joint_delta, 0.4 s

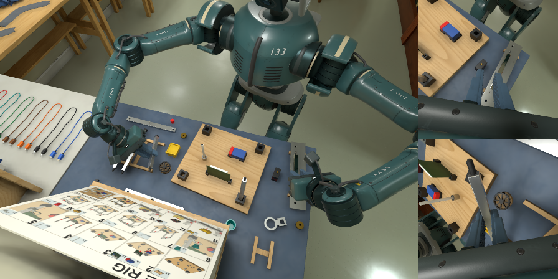R joints 92 37 -98 65 -52 86 -28, 529 -176 111, -26 49 -83, 72 -47 -51, 11. L joints 110 62 -109 94 -43 101 73, 371 272 185, -50 -40 -77, -63 78 0, 17. Torso joints 348. Base. Camera 697 226 805, -40 -33 -86, -55 83 -6

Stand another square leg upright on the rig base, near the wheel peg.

R449532589544600438291489 L501500501500501501501500 T499 B500500500
